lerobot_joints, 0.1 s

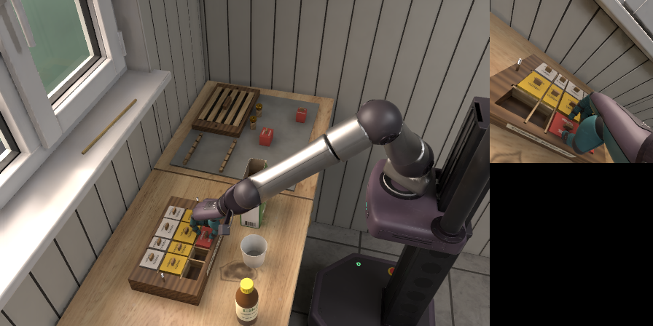R joints -55 44 -27 87 -22 23 61, 594 314 79, 7 -1 -100, 100 -5 7, 13, tips 15 27 124, 16 67 125, 6 44 66, -10 41 59, -22 40 54. Torso joints 681. Base. Camera 283 984 1052, 20 -70 -69, -96 -27 -1
{"j1.pos": -55.3, "j2.pos": 43.7, "j3.pos": -27.1, "j4.pos": 86.7, "j5.pos": -21.8, "j6.pos": 23.0, "j7.pos": 61.0, "grip.pos": 14, "thumb_x.pos": 15.4, "thumb_y.pos": 27.4, "thumb_z.pos": 123.8, "index_x.pos": 15.6, "index_y.pos": 67.1, "index_z.pos": 125.3, "middle_x.pos": 6.3, "middle_y.pos": 43.7, "middle_z.pos": 66.5, "ring_x.pos": -9.8, "ring_y.pos": 41.1, "ring_z.pos": 59.2, "little_x.pos": -22.0, "little_y.pos": 40.4, "little_z.pos": 53.8, "t1.pos": 680.9, "forward.pos": 0.0, "left.pos": 0.0, "turn_left.pos": 0.0}

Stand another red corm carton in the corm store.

{"j1.pos": -55.3, "j2.pos": 43.7, "j3.pos": -27.2, "j4.pos": 86.7, "j5.pos": -21.8, "j6.pos": 22.9, "j7.pos": 61.1, "grip.pos": 23, "thumb_x.pos": 14.7, "thumb_y.pos": 19.4, "thumb_z.pos": 123.8, "index_x.pos": 15.4, "index_y.pos": 68.5, "index_z.pos": 125.3, "middle_x.pos": 6.3, "middle_y.pos": 43.6, "middle_z.pos": 71.2, "ring_x.pos": -9.8, "ring_y.pos": 40.6, "ring_z.pos": 63.3, "little_x.pos": -20.9, "little_y.pos": 39.3, "little_z.pos": 57.5, "t1.pos": 680.9, "forward.pos": 0.0, "left.pos": 0.1, "turn_left.pos": 0.0}
